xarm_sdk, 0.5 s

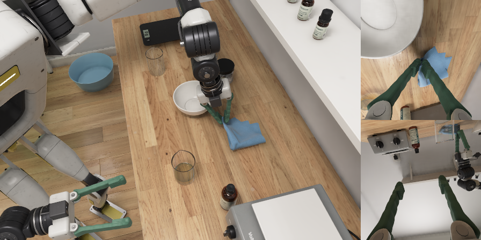R 513 6 191, 70 72 -2, -72 70 0, 90. L 570 434 53, 24 10 -97, 80 54 25, 2. Camera 792 -105 828, -36 48 -80, 85 53 -6
right.set_servo_cartesian([513.0, 6.3, 190.9, -176.1, 88.9, -130.2])
right.set_gripper_position(618)
left.set_servo_cartesian([570.2, 434.2, 53.0, 165.3, 2.5, 123.4])
left.set_gripper_position(12)

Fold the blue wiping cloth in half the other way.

right.set_servo_cartesian([513.0, 6.2, 190.9, -176.1, 88.9, -130.3])
left.set_gripper_position(0)
